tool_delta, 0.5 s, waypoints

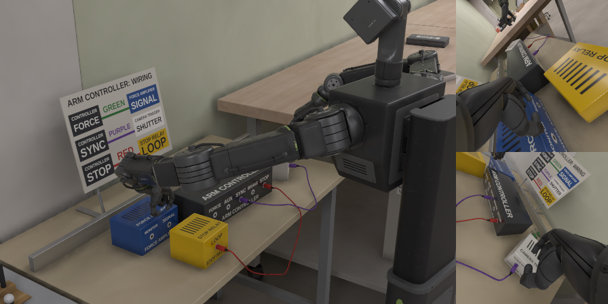R 255 734 1903, -1 100 0, -100 -1 3, 14, tips 14 21 90, 14 58 91, 6 36 62, -8 34 56, -18 33 50. L -195 808 1469, 1 100 1, -55 1 -83, 14, tips 14 -20 90, 14 -58 91, 5 -37 62, -8 -34 56, -18 -33 50. Base. Camera 1736, 0 39 92, 100 1 0

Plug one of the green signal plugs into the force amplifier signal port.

R500500500500500500501t500500500i500500500m500501499l499500499 L492500534499500500501t500500500i500500500m500500500r500500500l500500500 B500500500
